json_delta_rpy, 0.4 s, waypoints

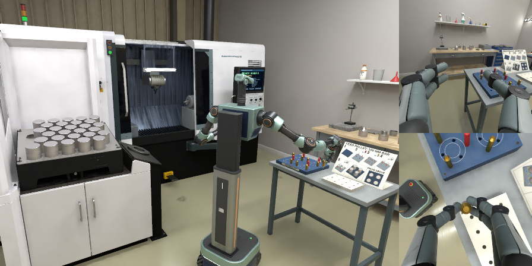R 517 -551 160, 28 33 -90, 76 -65 0, 11, tips 0 -16 145, 12 10 146, -12 14 147. L 557 201 329, 80 -60 0, -59 -80 -1, 66, tips 0 42 145, 12 -41 147, -12 -41 147. Base. Camera -1769 -1039 926, 76 60 -25, 63 -78 2

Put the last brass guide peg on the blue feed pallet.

{"right": {"position": {"x": 43.1, "y": 120.8, "z": 0.3}, "rotation": {"roll": 0.6, "pitch": -0.1, "yaw": 0.1}, "grip": 0.00, "thumb": {"thumb_x": 0.0, "thumb_y": 7.4, "thumb_z": -2.7}, "index": {"index_x": 0.0, "index_y": -5.0, "index_z": -2.0}, "middle": {"middle_x": 0.0, "middle_y": -7.0, "middle_z": -2.2}}, "left": {"position": {"x": 0.6, "y": 1.0, "z": -0.4}, "rotation": {"roll": -0.1, "pitch": 0.0, "yaw": 0.0}, "grip": 0.53, "thumb": {"thumb_x": 0.0, "thumb_y": 0.7, "thumb_z": -0.2}, "index": {"index_x": 0.0, "index_y": -0.9, "index_z": -0.1}, "middle": {"middle_x": 0.0, "middle_y": -0.5, "middle_z": 0.0}}, "base": {"forward": 0.0, "left": -0.1, "turn_left": 0.0}}
